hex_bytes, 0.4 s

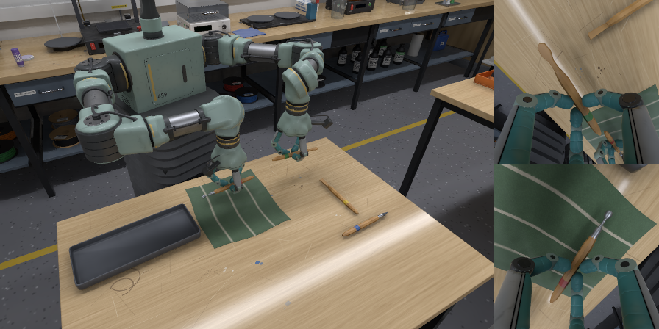R -49 597 674, 0 100 0, -44 0 90, 13, tips 0 -17 133, 11 7 132, -11 7 132. L 132 552 760, 0 100 0, 44 0 -90, 13, tips 0 17 132, 11 -7 132, -11 -7 132. Base. Camera 628, 0 61 79, 100 0 0

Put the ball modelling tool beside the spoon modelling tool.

8107FE805800800800FF68008008008008008008008008007F1803806800800800FF0800800800800800800800800800800800800
